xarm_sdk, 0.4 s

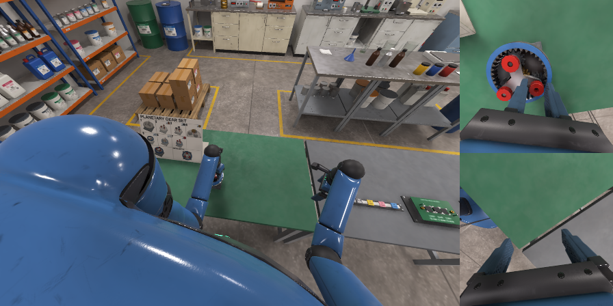R 561 -170 210, 6 6 -100, 100 -2 6, 94. L 407 328 110, 0 0 -100, 2 -100 0, 34. Base. Camera 93 39 907, 50 31 -81, 53 -85 0
right.set_servo_cartesian([560.9, -170.0, 209.6, 176.6, -3.4, 88.8])
right.set_gripper_position(850)
left.set_servo_cartesian([406.8, 327.6, 110.1, 180.0, 0.0, 0.9])
left.set_gripper_position(307)
base.move(0.0, 0.0, 0.0)

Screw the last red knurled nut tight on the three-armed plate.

left.set_servo_cartesian([406.6, 327.2, 110.2, 180.0, 0.0, 1.0])
left.set_gripper_position(199)
base.move(0.1, 0.0, 0.0)
